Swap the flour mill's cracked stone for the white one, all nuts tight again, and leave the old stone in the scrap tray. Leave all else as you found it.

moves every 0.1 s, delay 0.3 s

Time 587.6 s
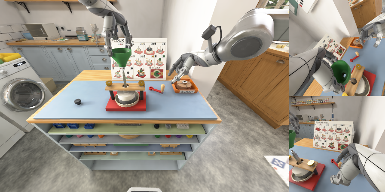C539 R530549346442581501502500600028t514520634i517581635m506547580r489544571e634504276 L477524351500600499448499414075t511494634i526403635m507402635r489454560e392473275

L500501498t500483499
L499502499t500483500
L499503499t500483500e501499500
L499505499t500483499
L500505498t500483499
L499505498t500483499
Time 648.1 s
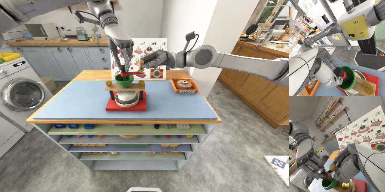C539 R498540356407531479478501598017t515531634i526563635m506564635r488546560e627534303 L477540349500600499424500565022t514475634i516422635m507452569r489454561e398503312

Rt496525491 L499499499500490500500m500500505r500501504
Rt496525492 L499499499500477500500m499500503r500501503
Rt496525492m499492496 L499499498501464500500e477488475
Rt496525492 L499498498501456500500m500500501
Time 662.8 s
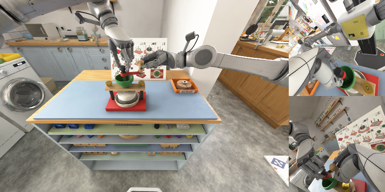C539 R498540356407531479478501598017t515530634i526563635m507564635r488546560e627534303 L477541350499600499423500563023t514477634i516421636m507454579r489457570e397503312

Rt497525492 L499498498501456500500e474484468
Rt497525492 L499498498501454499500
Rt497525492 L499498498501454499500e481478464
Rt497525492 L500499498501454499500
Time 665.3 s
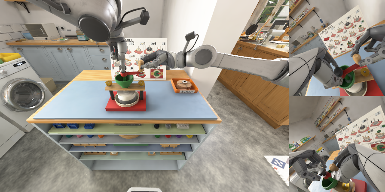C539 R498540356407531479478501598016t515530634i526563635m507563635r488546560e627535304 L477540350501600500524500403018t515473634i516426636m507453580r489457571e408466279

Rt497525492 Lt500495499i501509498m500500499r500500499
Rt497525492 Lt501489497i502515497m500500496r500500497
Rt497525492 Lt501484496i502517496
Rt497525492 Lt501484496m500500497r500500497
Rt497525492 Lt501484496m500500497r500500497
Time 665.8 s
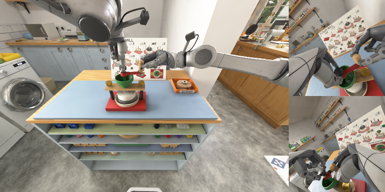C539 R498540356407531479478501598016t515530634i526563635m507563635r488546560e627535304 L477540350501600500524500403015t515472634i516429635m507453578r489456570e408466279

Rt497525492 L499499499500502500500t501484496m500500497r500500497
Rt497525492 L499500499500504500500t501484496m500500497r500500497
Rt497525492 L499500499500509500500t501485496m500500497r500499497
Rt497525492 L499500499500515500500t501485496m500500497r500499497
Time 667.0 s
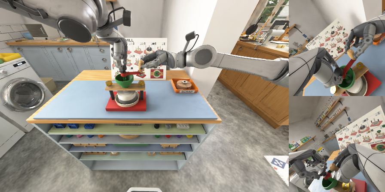C539 R498540356407531479478501598016t515530634i526563635m507563635r488546560e627535304 L477540350500600500478500402015t515471634i517430635m507451567r489453560e394474280

Rt497525492 L499500499500518500500t501484496
Rt497525492 L499500499500519500500t501484496
Rt497525492 L500500499500519499500t501484496
Rt497525492 L499500499500519499500t501484496
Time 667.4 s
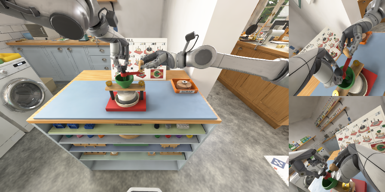C539 R498540356407531479478501598017t515530634i526563635m507563635r488546560e627535304 L477541350500600500453500412015t515471634i517430635m507451567r489453560e389478281

Rt497525492 L499500499499519500500t501484496e495510507
Rt497525492 L500500499499519500500t501484496
Rt497525492 L501500499500519500500t501484496
Rt497525492m500492497 L500500499500518500500t501484496
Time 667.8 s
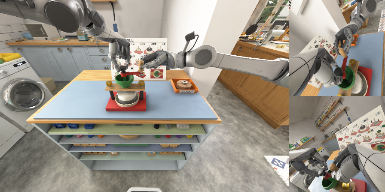C539 R498540356407531479478501598016t515530634i526563635m507563635r488546560e627535304 L477540350500600500431500428015t515471634i517430635m507451567r489453560e385483282

Rt497525492 L499500498500518500500t501485496
Rt497525492 L499500498500519500500t501484496
Rt497525492 L499500499500519500500t501484496e500511514
Rt497525492 L500500499499519500500t501484496
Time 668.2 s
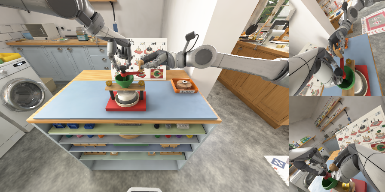C539 R498540356407531479478501598017t515530634i526563636m508564635r488546560e627535304 L477540350500600500414500448015t515472634i517430635m507451567r489453560e383488286

Rt497525492 L500500499499519500500t501484496
Rt497525492 L500500499500519500500t502484496
Rt497525492 L500500499500519500500t502484496
Rt497525492 L499500499500519500500t502484496e507509516
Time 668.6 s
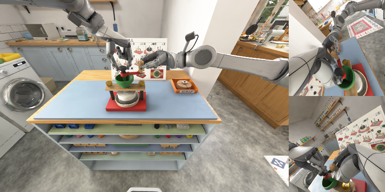C539 R498540356407531479478501598017t515530634i526563635m508564635r488546560e627535304 L477541350500600499404500474015t515471634i517430635m507451567r489453560e383492292

Rt497525492 L499500499499519500500t502484496
Rt498525492 L500500499499519500500t502485496
Rt498525492 L500500499500519500500t502485496
Rt498525492 L500500499500518500500t502485496
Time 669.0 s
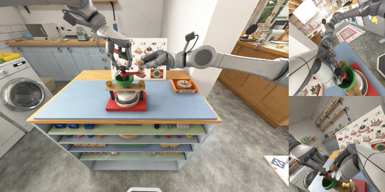C539 R498540356407531479478501598017t515530634i526563636m508564635r488546560e627535304 L477541350500600500400500501015t515471634i517429635m507451567r489453560e385496297

Rt498525492 L500500499500518501500t502485496e513507516
Rt498525492 L500500499500519501500t502485496
Rt498525492 L500499499500519500500t502485496
Rt498525492 L500500499499519500500t502485496
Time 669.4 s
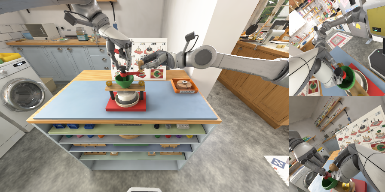C539 R498540356407531479478501598017t515530634i526563635m508564635r488546560e627534303 L477541350500600500404500527015t515471634i517429635m507451567r489453560e389500303

Rt498525492 L500500499499519501500e517505516
Rt498525492 L500499499500518501500
Rt498525492 L500499499500515500500
Rt498525492 L500500499500510500500
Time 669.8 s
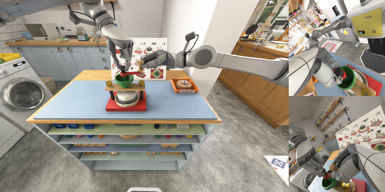C539 R498540356407531479478501598017t515530634i526563636m508564635r488546560e627534303 L477541350500600499415500552015t515471634i517429635m507451567r489453560e394503309

Rt498525492 L500499498500505501500
Rt498525492 L500499498
Rt498525492
Rt498525492 L500499499500500500500
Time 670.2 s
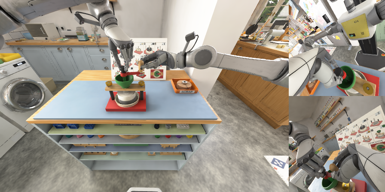C539 R498540356407531479478501598016t515530634i526563636m508564635r488546560e627534303 L477541350500600499424500565015t515471634i517429635m507451567r489453560e397504312

Rt498525492 Lt502486496i502514496
Rt498525492 Lt501494499i501506499
Rt498525492 Lt500501500i500499500
Rt498525492
Rt498525492
Rt498525492 Lt500501500i500499500
Rt498525492 Lt500502500i500498500
Rt499525492 Lt499505500i500494500m500501502r500501502
Rt499525492 Lm500501506r500502505
Rt499525492 Lt500502500m500502508r500501506
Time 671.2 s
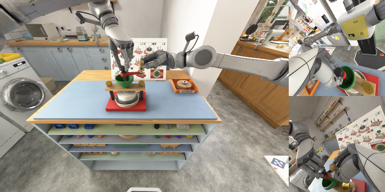C539 R498540356407531479478501598016t515530634i526563635m508564635r488546560e627535303 L477541350499600499424500565019t515474634i517427636m507451567r489453560e398504312

Rt499525492 Lm499501508r500501506
Rt499525492 L499500498500496500500m499500506r500501505
Rt499525492 L499500498500489500500m500499504r500502504
Rt499525492 L499499498500477500500r500501503e485493485
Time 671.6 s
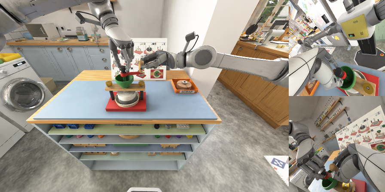C539 R498540356407531479478501598016t515530634i526563635m508564635r488546560e627535303 L477541350499600499424500565024t514477634i517421636m507454576r489455567e398504312

Rt499525492 L499499499501464500500
Rt499525492 L499499499501456500500m500500501e474485468
Rt499525492 L499498498501454499500
Rt499525492 L499498499501454499500e482479465
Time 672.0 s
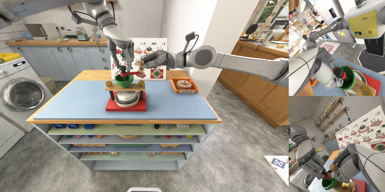C539 R498540355407531479478501598016t515530634i526563635m508564635r488546560e627534303 L477541350499600499408499539024t514477634i517421636m507453579r489456571e392501306

Rt499525492 L500499499501454499500
Rt499525492 L500499499501453499500
Rt499525492 L500499498501453499500e503470468
Rt499525492 L500498498502454500500
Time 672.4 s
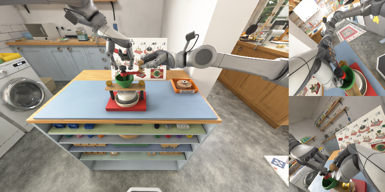C539 R498540356407531479478501598016t515530634i526563635m508564635r488546560e627535303 L477541350499600498403499475024t514477634i517421636m507453580r489456571e384492292

Rt499525492m498491496 L500498497502454500500
Rt499525492 L500499498501454500500
Rt499525492 L500499499501454500500
Rt499525492 L501499499501453501500e540470496
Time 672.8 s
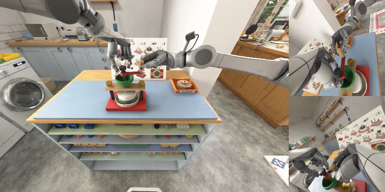C539 R498540356407531479478501598016t515530634i526563635m507564635r488546560e627535304 L477540350501600498439499421024t514477634i517421636m507453580r489456571e387480281

Rt499525492 L501499499501453501500
Rt499525492 L500498499501462502500
Rt499525492 L499499500501475502500e525492508
Rt499525492 L499500500501486501500
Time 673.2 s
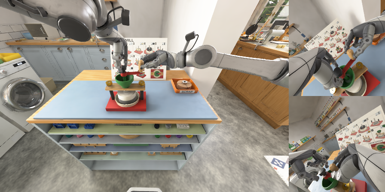C539 R498540356407531479478501598016t515530634i526563635m506563635r488546560e627535304 L477541350502600499500499400024t514477634i517421636m507453580r489456571e401469278

Rt499525492 L498500500
Rt499525492
Rt499525492
Rt499525492 Li499501500
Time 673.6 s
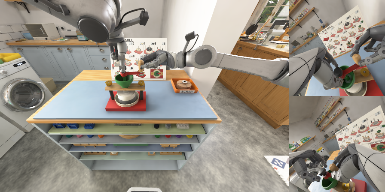C539 R498540356407531479478501598016t515530634i526563636m506563635r488546560e627535303 L477541350501600500525500403024t514477634i517421636m507453580r489456571e408466279

Rt499525492 Lt501497501i500505500
Rt499525492 Lt501496501i500506500
Rt499525492 Lt501495500i500506500
Rt499525492 Lt501494500i500506500
Rt499525492 Lt501494500i500506500
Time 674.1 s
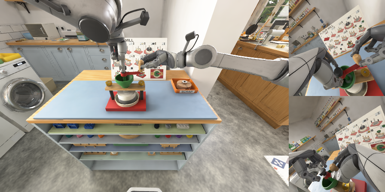C539 R498540356407531479478501598016t515530634i526563636m506563635r488546560e627535304 L477540350501600500525500403022t514476634i516424636m507453580r489456571e408466280

Rt499525492 Lt500498499i500504499
Rt499525492 Lt500492497i501509497m500500498r500500498
Rt499525492 Lt501486496i502515495m500500496r500500497
Rt499525492 Lt501483495i502516495r500500497
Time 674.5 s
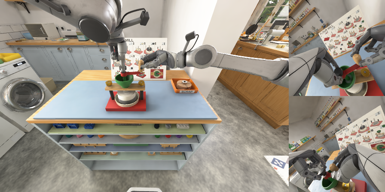C539 R498540356407531479478501598016t515530634i526563636m506563635r488546560e627535304 L477540350501600500525500403016t515472635i516428636m507453580r489456571e408466280

Rt499525492 Lt501483496m500500497r500500497
Rt499525492 Lt501484496i502514496m500500497r500500497
Rt498525492 Lt501490498i502510498m500500497r500500497
Rt498525492 Lt500493499i501507499m500500497r500500497
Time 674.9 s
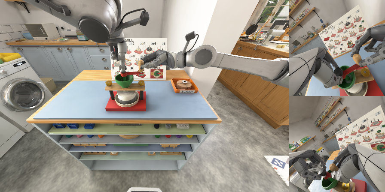C539 R498540356407531479478501598016t515530634i526563636m506563635r488546560e627535304 L477541350501600500525500403015t515471634i516429635m507453576r489456568e408466280

Rt498525492 Lt500493499m500500497r500499497
Rt498525492 Lt500493498m500500497
Rt498525492 L500499498500502500500t500492498m500500497r500499498
Rt498525492 L500499498500504500500t500492498m500499498r500499499
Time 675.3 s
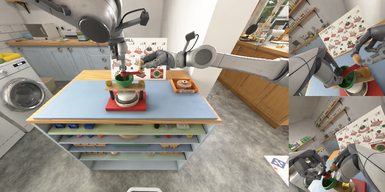C539 R498540356407531479478501598016t515530634i526563636m506563635r488546560e627535304 L477540350501600500525500403015t515472634i516429636m507453572r489456564e408466280

Rt498525492 L499499498500509500500t500493499
Rt498525492 L499499499500515500500t500493499
Rt498525492 L499500499500518500500t500493499
Rt498525492 L499500499500519500500t500493498
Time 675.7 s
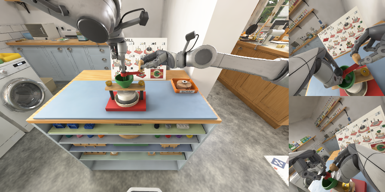C539 R498540356407531479478501598016t515530634i526563636m506563635r488546560e627535304 L477540350500600500518500402016t515472634i516429636m507452569r489455562e406467280

Rt498525492m500492497 L499500498500519499500t500492498
Rt498525492 L499499498500519499500t500491498i502509497
Rt498525492 L499499499500519499500t500491498m500500499r500499499
Rt498525492 L500499499500519500500t500491498i502510497
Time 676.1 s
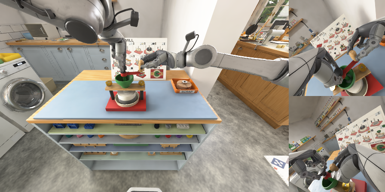C539 R498540356407531479478501598016t515530634i526563636m506563635r488546560e627535304 L477541350500600500492500400016t515472634i516428636m507452569r489455562e397472280

Rt498525492m500492496 L500499499500519500500t500490498
Rt498525492 L499499499500519499500t500490498r500500499
Rt498525492 L499499499499519499500t500490498e490509502
Rt498525492 L499499499500518500500t500490498
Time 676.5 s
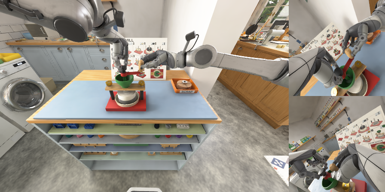C539 R498540356407531479478501598016t515530634i526563636m507563635r488546560e627535304 L477541350500600500465500406016t515472634i517429635m507452568r489454561e391477281

Rt498525492 L500499498500518500500t500489497i501511497
Rt498525492 L500499498500519499500t500491498i501509498m500500499
Rt498525492 L500499499500519499500t500491498
Rt498525492 L500499499500519500500t500491498i501510498
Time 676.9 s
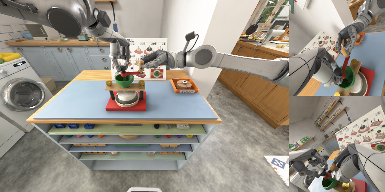C539 R498540356407531479478501598016t515530634i526563635m507563635r488546560e627535304 L477541350500600500442500419015t515472634i517429635m507452568r489454560e387481282

Rt498525492m499492497 L500499499500519500500t500491498
Rt498525492 L500499499500519500500t500491498
Rt498525492 L499499499499518500500t500491498e499510512
Rt498525492 L499499499499518500500t500491498
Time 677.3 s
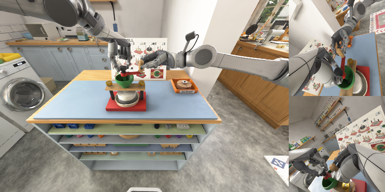C539 R498540356407531479478501598016t515530634i526563635m507563635r488546560e627535304 L477541350500600500422500438015t515472634i516429636m507452567r489454560e384486285

Rt498525492 L500499499500519500500t500491498
Rt498525492 L500499499500519500500t500491498
Rt498525492 L500499499500519500500t499490498i502511497
Rt498525492 L500500499499519500500t499489498i502512497e505510515
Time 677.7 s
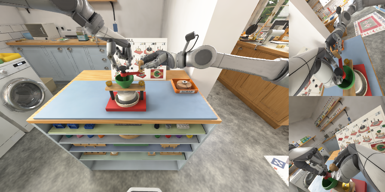C539 R498540356407531479478501598016t515530634i526563636m507563635r488546560e627535303 L477541350500600500408500461015t515471634i516429636m507452567r489454560e383491289

Rt498525492 L500500499499519500500t500487497i503514496
Rt498525492 L500500498500519500500t500486496i503516495
Rt498525492 L499500499500516500500t500485496i503517495
Rt498525492 L499500499500511500500t499485496i502516495
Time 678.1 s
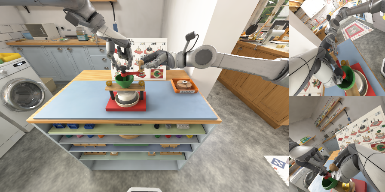C539 R498540356407531479478501598016t515530634i526563635m507563635r488546560e627534303 L477540350500600499401500487015t515471634i516429636m507452567r489454560e384494294

Rt498525492 L500499498499507500500t500485496
Rt498525492 L500499499500499500500t500485496
Rt498525492 Lt499486496i503517495
Rt498525492 Lt499486496
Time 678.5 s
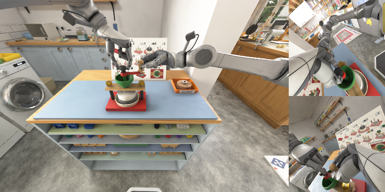C539 R498540356407531479478501598016t515530634i526563635m507563635r488546560e627534303 L477540350500600499400500504014t515470634i516429635m507452567r489454560e385497298

Rt498525492 Lt499485496
Rt498525492 L500499499500500500500t499485496
Rt498518495i498489496m500495498 Lt499490498i502512497
Rt499505499i499497499m500498499 Lt500497499i501503499
Rt500499500i500501500m500501500 Lt500501500i500499500
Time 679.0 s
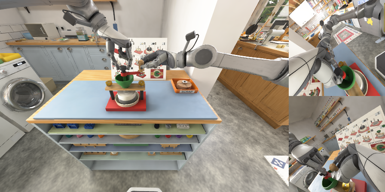C539 R498540356407531479478501598016t515530634i526563635m507563635r488546560e627534303 L477540350500600500400500500015t515471634i516429635m507452567r489454560e385497298

hold
Ri500501500m500501500 Li500499500
Rt500500499i500501500m500501500 Lt500501500i500499500
Rt500498500i500504500m500504500 Lt499503500i500497500
Rt499494500i500509500m500510500r500499504 Lt499507500i500493500m500501504r500501504
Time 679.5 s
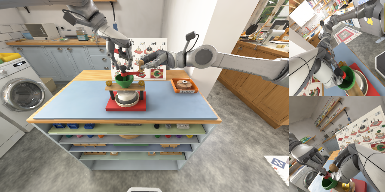C539 R498540356407531479478501598020t515528635i526564636m507564635r488546560e627534303 L477540350500600500400500500017t515473634i516427635m507452567r489454560e385497298

Rt499492500i500512500m500512500r501497507 Lt499507500i500493500m500502507r500501506
Rt499491500i500512500m500512500r501497507 Lt499504500m499501509r500501506
Rt499493500i500510500m500509500r500499506 Lm499500507r500501506
Rt500497500r500500504 Lm500499505r500502505
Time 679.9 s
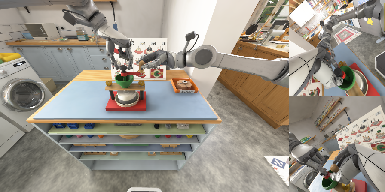C539 R498540356407531479478501598031t514524634i526571636m507571635r488545562e627535303 L477540350500600500400500500024t514477634i516422635m507453570r489455563e385497298

Rt500501500m500503500r500500503
Lm500500502
Rr500500501 Lr500500501
hold
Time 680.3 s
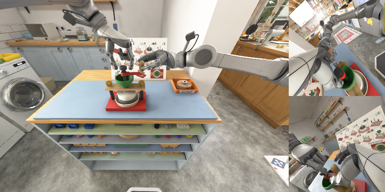C539 R498540356407531479478501598049t513517634i526583636m507582635r489543570e627535303 L477540350500600500400500501028t514480634i516419635m507453578r489457570e385497298

hold
R502499499t500498500i500501500m500502500 L499497499t500502500i500498500
R504498499t499495500i500505500m500505500 L499493499t499505500i500495500
R508496500t499492500i500508500m500508500 L499486499t498508500i500492500
R512495501m500506500 L499480499t499508500i500492500
R515494502 L495477498500497500500i500495500
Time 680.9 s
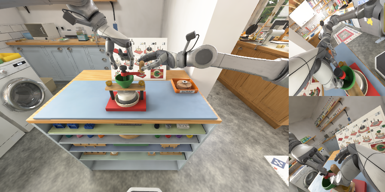C539 R499540356407531479478501598052t513517634i526585636m507585635r489543571e628535303 L477539350500600500400500501031t513482634i516417635m507453580r489457571e385497298

R517493502 L490477497500494500500e498492491
R518492500500500498500 L485482496500492500500
R518492498501501497500 L481489496500491500500
R516493497501501496500 L480492497500491501500
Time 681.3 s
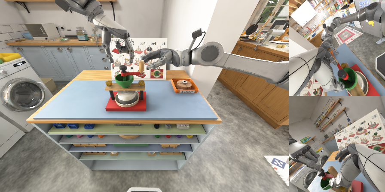C539 R505538357407531479478501598064t512511634i526591636m507591635r489543571e631538300 L475531350500600500400500496042t512489634i516409636m507453580r489457571e384495295

R514494496501501495500 L479493497500490501500
R514494494501501494500 L479493497500490500500
R514494492501501493500 L479494496500490500500e490499484
R513494492501501493500 L479494496500490501500
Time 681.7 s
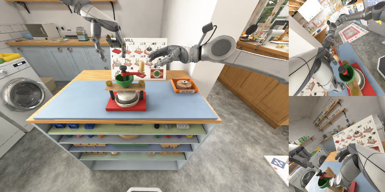C539 R512535356409537481480501598064t512511634i526591636m507591635r489543571e634536295 L467527349500600500401500483042t512489634i516409636m507453580r489457571e380494289

R513495492501502493500 L480495496500490501500
R513495493502502493500 L480498496500490500500
R512496493501501493500 L480499495500490500500
R512495493501501493500e503488490 L480500495500490500500
